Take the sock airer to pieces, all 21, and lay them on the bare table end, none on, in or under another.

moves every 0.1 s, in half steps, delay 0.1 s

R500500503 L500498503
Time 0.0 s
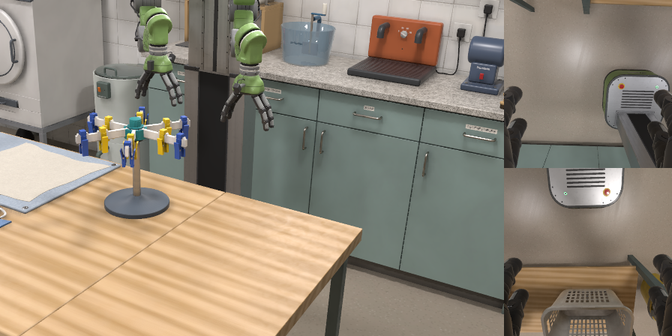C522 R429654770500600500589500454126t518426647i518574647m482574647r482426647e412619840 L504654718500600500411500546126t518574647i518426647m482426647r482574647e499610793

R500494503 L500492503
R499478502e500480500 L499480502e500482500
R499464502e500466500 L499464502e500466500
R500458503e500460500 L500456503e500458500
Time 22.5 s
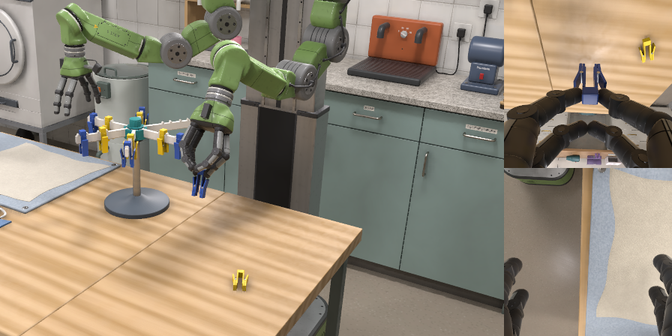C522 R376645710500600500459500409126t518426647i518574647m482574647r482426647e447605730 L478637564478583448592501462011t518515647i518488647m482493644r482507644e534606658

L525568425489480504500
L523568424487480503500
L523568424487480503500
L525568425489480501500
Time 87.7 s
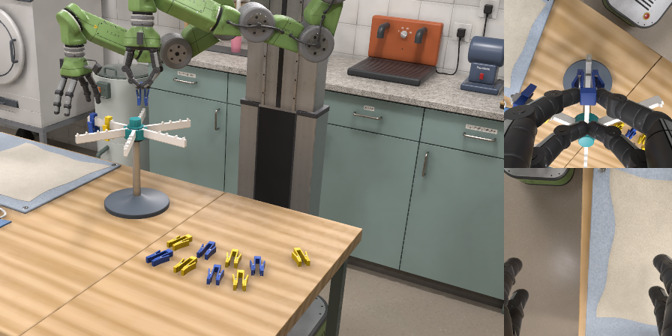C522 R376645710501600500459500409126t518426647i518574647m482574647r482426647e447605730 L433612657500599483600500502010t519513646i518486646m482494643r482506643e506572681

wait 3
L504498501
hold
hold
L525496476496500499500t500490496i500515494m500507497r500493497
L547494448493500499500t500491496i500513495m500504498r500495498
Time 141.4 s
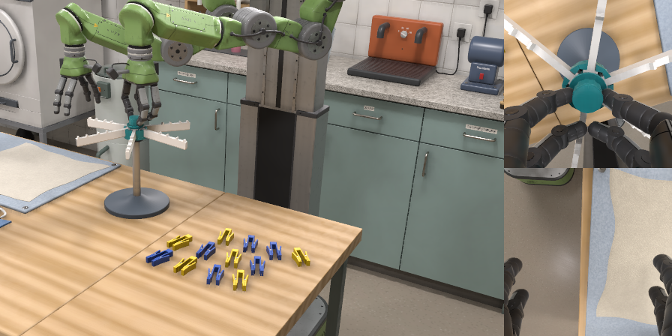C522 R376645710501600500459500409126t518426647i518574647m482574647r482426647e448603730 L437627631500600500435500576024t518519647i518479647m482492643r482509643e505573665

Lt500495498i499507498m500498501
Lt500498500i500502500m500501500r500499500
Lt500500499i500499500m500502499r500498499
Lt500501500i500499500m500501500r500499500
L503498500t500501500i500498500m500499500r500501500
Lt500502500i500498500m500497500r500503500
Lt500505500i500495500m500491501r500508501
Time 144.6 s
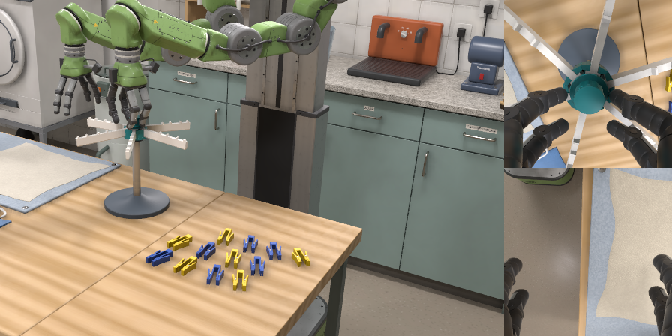C522 R376645710500600500459500409126t518426647i518574647m482574647r482426647e448603730 L430627625500600500562500421041t518528646i518471647m482472646r482528646e496583659

L500498518500618500500
L503498518500618500500
L508498519500616500500
L512498517500616500500e510502510
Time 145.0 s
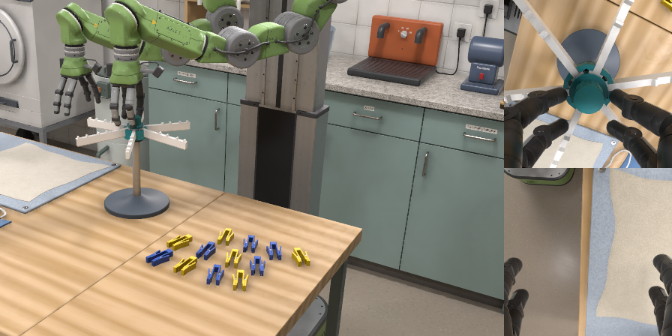C522 R376645710500600500459500409126t518426647i518574647m482574647r482426647e448603730 L429627629500600500469500405041t518528646i518471647m482472646r482528646e496587662

L514498514502618501500e515492510
L518500512502618501500e516492508
L521500509500618500500e515500507
L520498504500618500500e512508504
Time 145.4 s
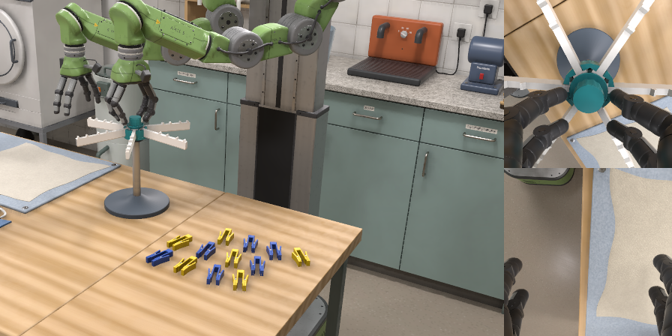C522 R376645710500600500459500409126t518426647i518574647m482574647r482426647e448602730 L431627632500600501412500453041t518528646i518471647m482472646r482528646e498586663

L520498501500610500500
L513498500500568500500
L507498501500524500500
L504498501500504500500
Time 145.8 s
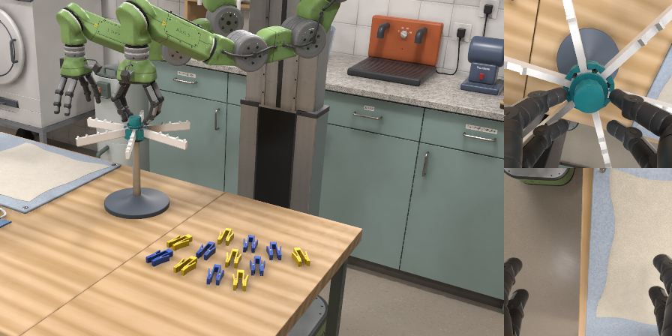C522 R376645710501600500459500409126t518426647i518574647m482574647r482426647e448602730 L434626632500600500403500525041t518528646i518471647m482472646r482528646e501588664

hold
Lt500498500i500503500m500502500r500498500
Lt500492500i500509500m500508500r500492500
Lt500497500i500502500m500502500r500498500
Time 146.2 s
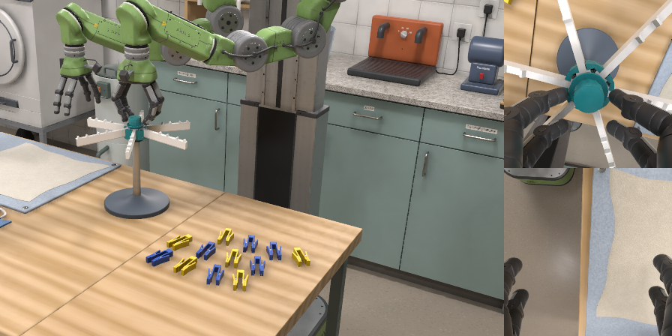C522 R376645710500600500459500409126t518426647i518574647m482574647r482426647e448602730 L434626632500600500403500525038t518527646i518473647m482473646r482527646e501588664

Lt500496499i500508498m500507498r500493499
L502500501t500499500i500503500m500502500r500499500
Lt500496500i500504500m500504500r500496500
L502498501500492500500t500497501i500499501m500503501r500497501
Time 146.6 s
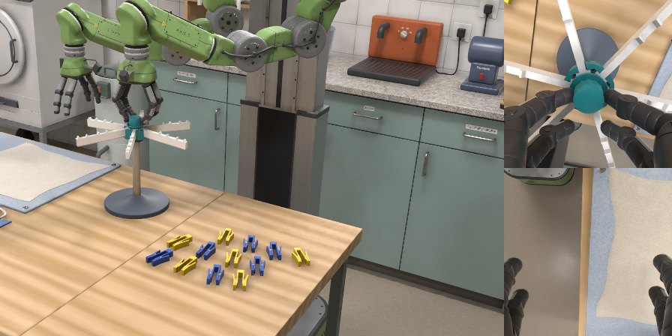C522 R376645710500600500459500409126t518426647i518574647m482574647r482426647e448602730 L434627632500600500403500525027t518521646i518479646m482479646r482522646e501588664

L496498502500452500500t500496500i500499500m500504500r500496500
L489498501500410500500t500498499i500504499
L487500497499390502500t500494498i500513496m500509497r500491497
L487498494499384502500t500489496i500520493m500515494r500485494
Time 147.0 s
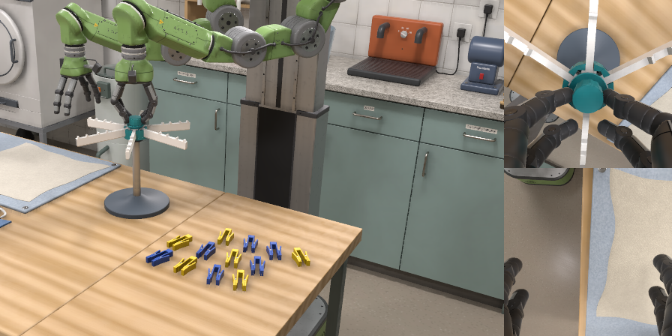C522 R376645710500600500459500409126t518426647i518574647m482574647r482426647e448602730 L432627632500600500402500481026t518520646i518479647m482483646r482518646e500586664

L489498491500384500500t501487495i500521492m500515493r500485493
L492498488500384500500t501485495i500522492m500511496r500489496
L494498485499386502500i500521492m500506498r500494498
L498496483499386502500t500486495e495482491
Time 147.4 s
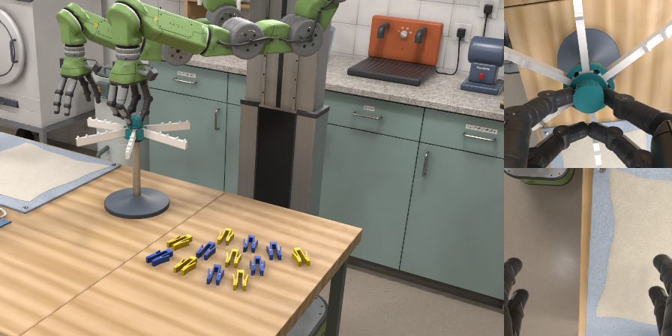C522 R376645710500600500459500409126t518426647i518574647m482574647r482426647e448602730 L429627630500600500459500409023t519519646i518480646m482494642r482506642e498579662

L503496484500384500500t500487495i500519493m500504498r500496498e496482489
L505498484500384500500t500489496i500517494m500502499r500498499
L510498485500384500500i500516495m500501500r500499500
L513496487500384500500t500490497i500515495m500500501
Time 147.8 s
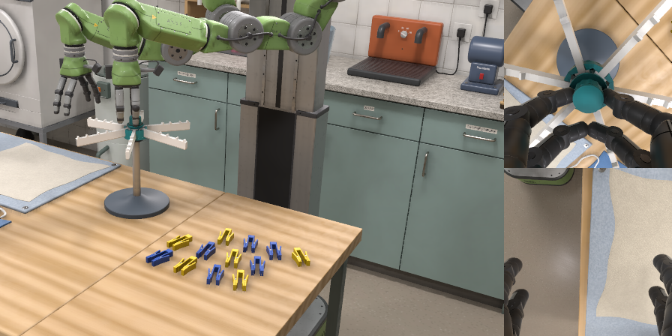C522 R376645710500600500459500409126t518426647i518574647m482574647r482426647e448602730 L429627626500600500543500410023t518519646i518480646m482494642r482507642e498574661

L516498490499386502500t500491497r500500501
L518498491499386502500i500514496m500499500e510496498
L519498495500384500500t500492497i500512496m500499500r500501500e510500498
L520498498500384500500t500493498i500511497m500498501r500502501e510504498
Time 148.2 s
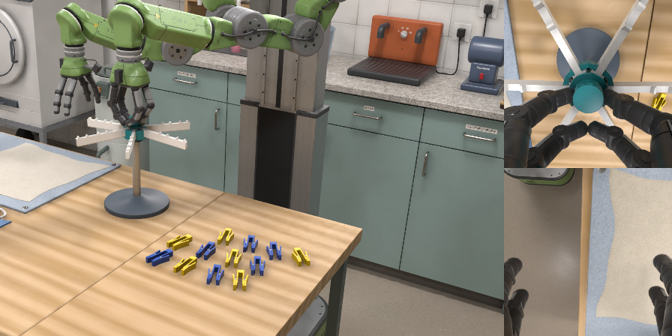C522 R376645710500600500459500409126t518426647i518574647m482574647r482426647e448602730 L431626624500600500593500463023t518520647i518480647m482493643r482508643e500573660

L522498502500386500500i500510497m500497501r500503501e512502502
L521498506502386501500e513504503
L518498510502384501500r500502500e512502504
L517498511500384500500t500494498i500510497e511504506
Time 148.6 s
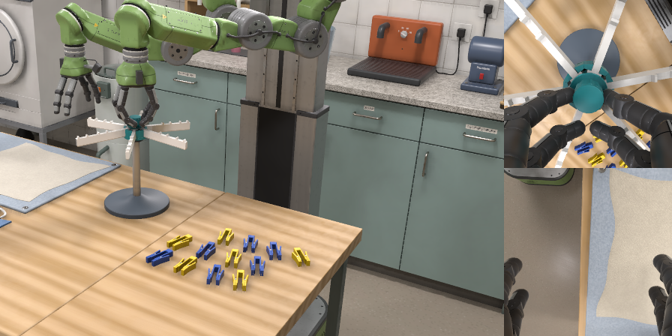C522 R376645710501600500459500409126t518426647i518574647m482574647r482426647e448602730 L436626624500600500584500555024t518520647i518480647m482490644r482510644e503574661

L514498514500384500500t500493498e509500508
L513496516500392500500i500511497m500501500r500499500e506502508
L508492512500432500500t500492497i500512496m500502499r500498499e502500504
L503488505500474500500
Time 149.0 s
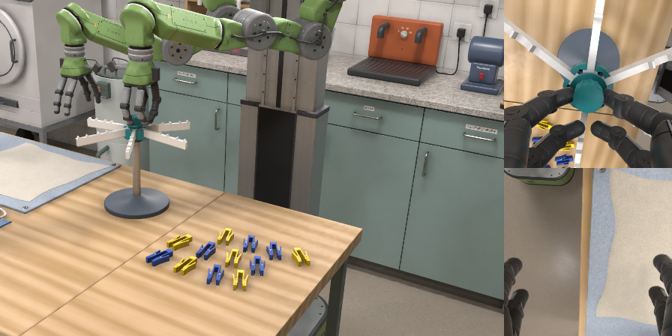C522 R376645710501600500459500409126t518426647i518574647m482574647r482426647e448602730 L438626627500600500530500595024t518520647i518480647m482490644r482511644e505574663

hold
L503496500
hold
Lt500491497i500514496m500502500r500499500
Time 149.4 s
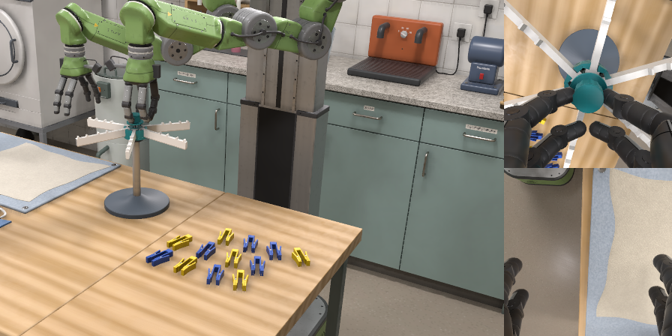C522 R376645710500600500459500409126t518426647i518574647m482574647r482426647e448602730 L437625627500600500525500597024t518520647i518480647m482491643r482509643e505573663

L504494501r500498500
L511476499500502500500
L525458492500504500500i500513496m500499500r500500501
L556462479500510500500t500492497i500511496m500498500r500502500
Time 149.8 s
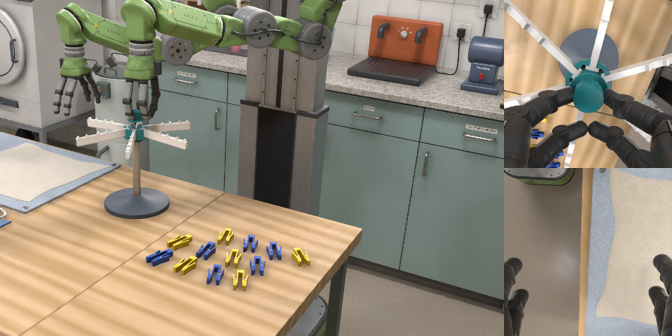C522 R376645710501600500459500409126t518426647i518574647m482574647r482426647e448602730 L439621626500600500526500597023t518520647i518480647m482493643r482508643e506572663

L586476467501514498500t500493498i500510497m500497501r500503501
L603492462501516498500t500494498i500509497m500497501r500503501
L607504461501518498500i500510497
Re498498499 L604516461501518498500t500493498m500499500e557538500
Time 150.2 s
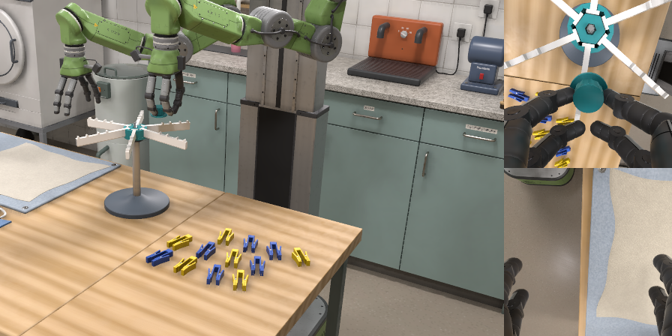C522 R376645710501600500459500409126t518426647i518574647m482574647r482426647e448602730 L456617619499600500536500593024t518520647i518480647m482490644r482511644e516572663

L602524464501518498500i500511496m500501499r500499499
L600532466500518497500t500492497
L599536467500518497500
L598542469501518498500i500512496m500501500r500499500
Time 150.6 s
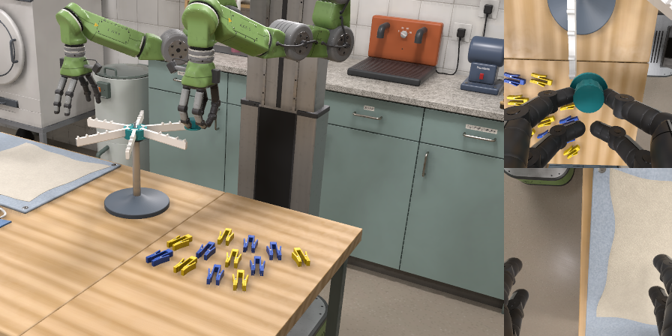C522 R376645710501600500459500409126t518426647i518574647m482574647r482426647e448602730 L477623611499600500548500588023t518520647i518480647m482490643r482510644e529580664

L596546470500518500500t500491496i500514495m500503499r500497499
L594552471498518499500t500490497i500515495m500504499r500496499
L592554472500518497500r500497499
L590556475500518497500
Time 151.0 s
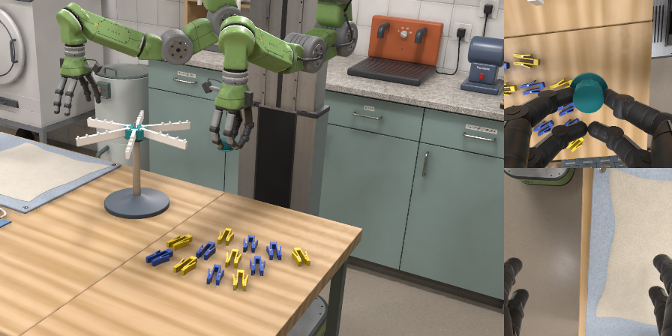C522 R376645710501600500459500409126t518426647i518574647m482574647r482426647e448602730 L497633605499600500559500580023t518520646i518480647m482493643r482508643e539588666

L588558474500516500500m500501500
L587558475500516500500t500491497i500512496m500499500r500501500
L588556474498516499500t500492498i500511497m500497501r500503501
L590556475498518499500t500493498i500510497m500497501r500503501
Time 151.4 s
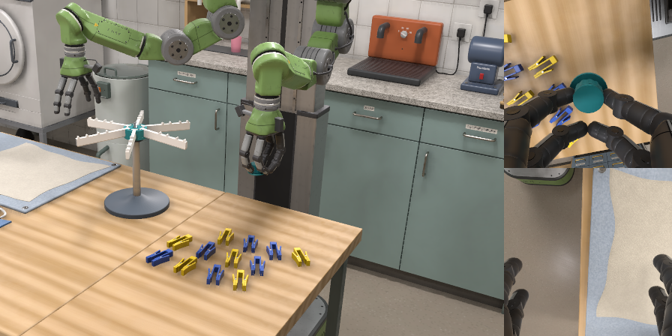C522 R376645710500600500459500409126t518426647i518574647m482574647r482426647e448602730 L515646599499600501569500572023t518520647i518480647m482492643r482508643e545597668

L590558475498518499500m500497501r500503501
L587556475498516499500t500494498i500509497
L587556475498516499500m500498501r500502501
L588558474498518499500
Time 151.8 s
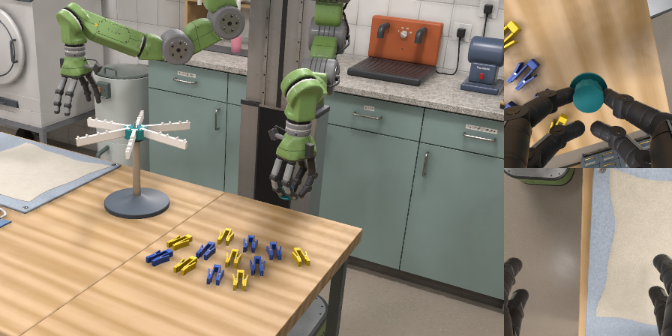C522 R376645710500600500459500409126t518426647i518574647m482574647r482426647e448602730 L534658593500600501578500563024t518520647i518480647m482489644r482511644e550604668

L586560474498518499500
L568568480498512499500
L547576487497508500500
L525566495
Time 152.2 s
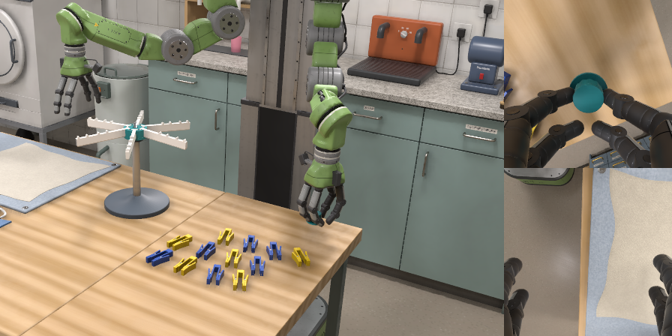C522 R376645710500600500459500409126t518426647i518574647m482574647r482426647e448602730 L551675588499600501584500554024t518520647i518480647m482489645r482512645e555611665

L508548499497502497500
L500524500
hold
hold
